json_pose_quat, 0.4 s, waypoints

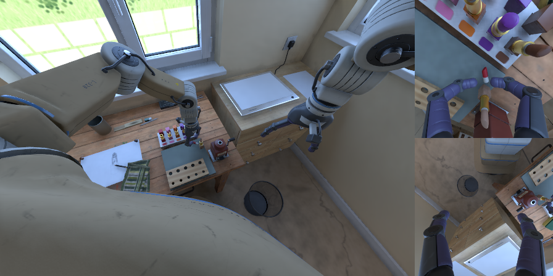R 390 -124 298, 0 0 -100, 0 100 0, 126, tips 0 -74 146, 0 74 147. L 415 239 41, 0 0 -100, 99 -12 0, 21, tips 0 19 130, 0 -19 130. Base. Camera 84 27 675, 50 20 -84, 37 -93 0
{"right": {"position": [0.390, -0.124, 0.298], "rotation": [0.001, 0.000, -1.000, 0.001], "gripper": 0.126, "thumb": [0.000, -0.074, 0.146], "index": [0.000, 0.074, 0.147]}, "left": {"position": [0.415, 0.239, 0.041], "rotation": [0.000, -0.749, -0.663, 0.001], "gripper": 0.021, "thumb": [0.000, 0.019, 0.130], "index": [0.000, -0.019, 0.130]}, "base": [0.000, 0.000, 0.000]}

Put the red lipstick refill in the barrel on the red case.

{"left": {"position": [0.416, 0.237, 0.005], "rotation": [-0.001, -0.748, -0.663, 0.000], "thumb": [0.000, 0.020, 0.129], "index": [0.000, -0.019, 0.131]}}
